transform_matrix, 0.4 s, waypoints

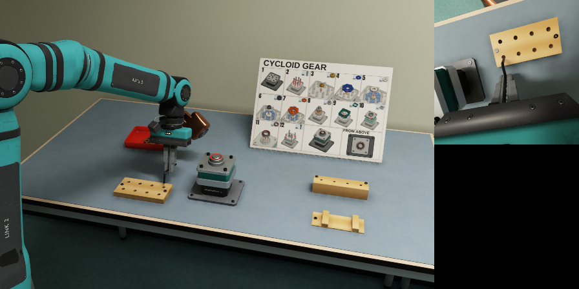R 565 -249 51, -29 3 -96, 11 99 0, 4. Camera -499 -557 749, 86 14 -49, 15 -99 -1
matrix: -0.950 0.111 -0.291 0.565 0.107 0.994 0.032 -0.249 0.293 -0.001 -0.956 0.051; gripper: 0.004

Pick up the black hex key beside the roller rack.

matrix: -0.989 0.104 -0.105 0.582 0.103 0.995 0.013 -0.265 0.106 0.002 -0.994 0.117; gripper: 0.000
